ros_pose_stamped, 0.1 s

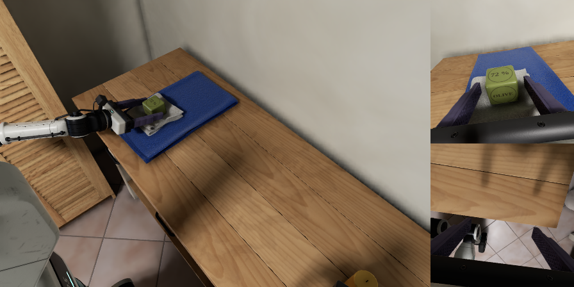R 407 -332 113, 0 0 -100, 0 -100 0, 128. L 578 457 69, 94 4 -35, 4 -100 0, 90. Camera 280 -288 813, 39 49 -78, 77 -64 -2
right_pose: {position: {x: 0.4070, y: -0.3317, z: 0.1128}, orientation: {x: -1.000, y: 0.000, z: 0.000, w: 0.000}}
right_gripper: {position: 0.1280}
left_pose: {position: {x: 0.5778, y: 0.4565, z: 0.0688}, orientation: {x: -0.822, y: -0.015, z: -0.569, w: 0.012}}
left_gripper: {position: 0.0901}

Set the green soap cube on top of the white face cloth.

right_pose: {position: {x: 0.4068, y: -0.3318, z: 0.1130}, orientation: {x: -1.000, y: 0.000, z: 0.000, w: 0.000}}
left_pose: {position: {x: 0.5552, y: 0.4553, z: 0.0823}, orientation: {x: -0.822, y: -0.014, z: -0.569, w: 0.012}}
